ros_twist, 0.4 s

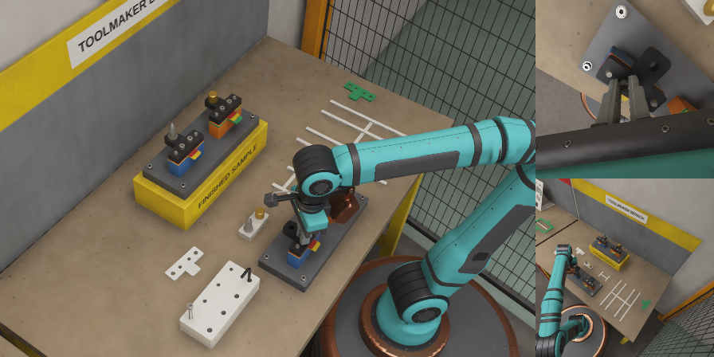R 355 196 108, 1 0 -100, 66 -75 1, 12. Camera 147 1043 1292, 22 -62 -76, -91 -41 7

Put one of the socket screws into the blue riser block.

twist: {linear: {x: 0.002, y: -0.001, z: -0.003}, angular: {x: 0.00, y: 0.03, z: -0.01}}
gripper: {position: 0.026}
